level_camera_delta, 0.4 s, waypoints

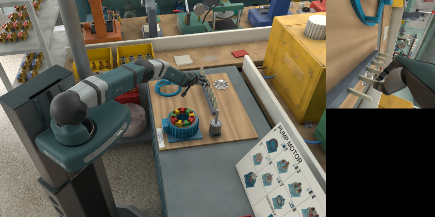R 212 1014 1297, 81 57 12, -14 0 99, 0, tips 16 38 124, 17 52 125, 6 43 66. Base. Camera 1113, -2 68 73, 100 4 0

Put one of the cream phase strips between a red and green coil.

R479444471501501501500t501509497i501492497m500501498 B500500500
